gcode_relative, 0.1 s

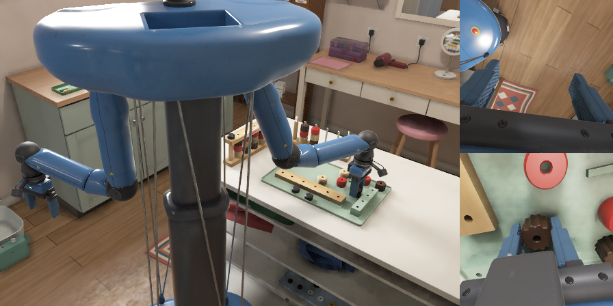R 104 -666 826, 0 0 -100, 56 -83 -1, 38. L 219 472 864, 0 0 -100, 64 77 0, 94. Base. Camera -1007 152 1768, 82 -23 -52, -26 -97 2

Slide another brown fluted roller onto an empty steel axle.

T1 G91 G1 X0.6 Y-0.1 Z1.7 A0.0 B0.0 C0.0 S0.0
